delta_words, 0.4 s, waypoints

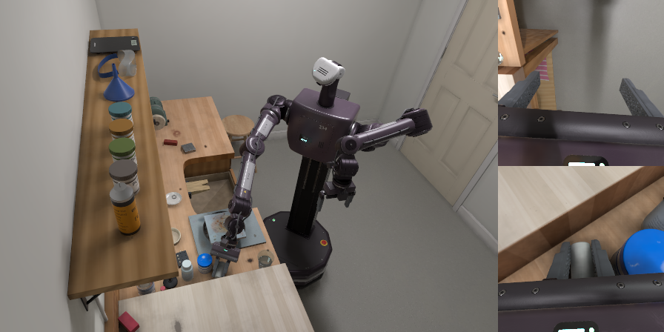R -35 1258 759, -25 70 -67, -96 -9 27, 27. L 405 1021 941, 0 100 0, 97 0 24, 110. Camera 1277, 5 66 75, 100 -7 0

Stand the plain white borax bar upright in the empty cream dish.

R right 9 up 36 away 5 tipaway 0 close 6 L right 0 tipaway 0
